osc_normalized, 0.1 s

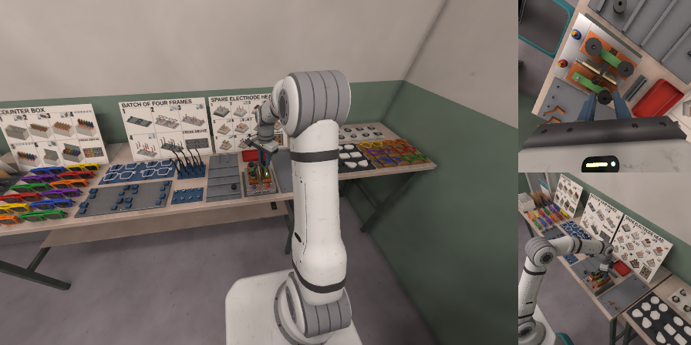R 596 11 92, 0 0 -100, 80 61 0, 31. Base. Camera 4 136 616, 70 -12 -70, -17 -99 0

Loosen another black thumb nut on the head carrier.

[-0.002, 0.002, -0.003, 0.000, -0.001, -0.335, 0.44, 0.000, 0.000, 0.000]
